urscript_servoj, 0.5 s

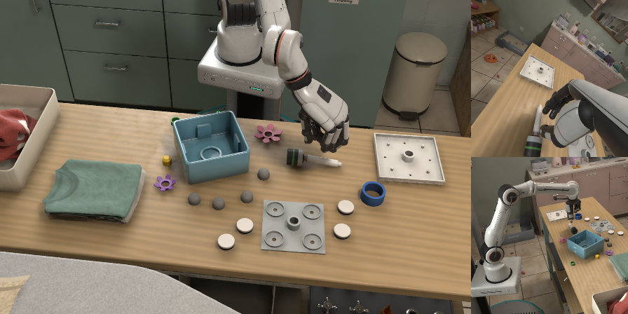R joints -27 22 84 13 71 -94, 555 380 90, 0 -8 -100, 3 100 -8, 25, tips 21 44 177, 34 91 180, 9 89 178, -14 57 93, -31 55 84. Torso joints 397. Camera 1607 499 1087, -66 -22 -72, -32 95 1
servoj([-0.4788, 0.3875, 1.4686, 0.2241, 1.2394, -1.6355])
rq_move(208)
set_thumb([0.021, 0.044, 0.177])
set_index([0.034, 0.091, 0.180])
set_middle([0.009, 0.089, 0.178])
set_ring([-0.014, 0.057, 0.093])
set_little([-0.031, 0.055, 0.084])
set_torso([0.397])

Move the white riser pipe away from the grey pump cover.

servoj([-0.5546, 0.2585, 1.6633, 0.1865, 0.8659, -1.0789])
rq_move(185)
set_thumb([0.022, 0.038, 0.177])
set_index([0.034, 0.095, 0.178])
set_middle([0.009, 0.096, 0.178])
set_little([-0.030, 0.055, 0.084])
